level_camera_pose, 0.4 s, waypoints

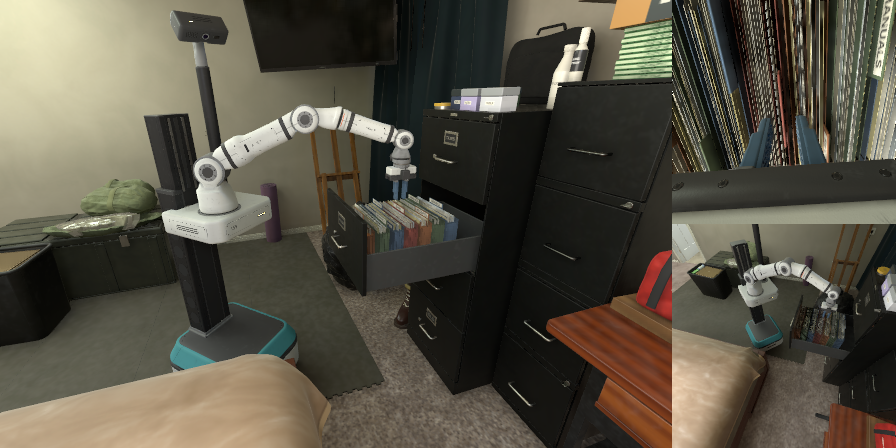R 248 387 1222, 0 100 0, 96 0 29, 25. Camera 655, -1 38 92, 100 3 0
R562597555500600500596500529025

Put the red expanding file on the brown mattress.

R562600555500600500596500529028
